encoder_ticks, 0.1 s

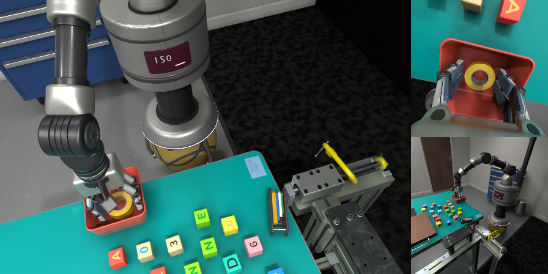R joints 20 66 61 0 53 -21, 610 -217 776, 0 0 -100, 1 -100 0, 73. Torso joints 6. Camera 976 -59 1405, -61 11 -79, 28 96 -8
2281,2796,2747,2048,2650,1808,73,6

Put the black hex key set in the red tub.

2281,2790,2749,2048,2654,1808,73,6
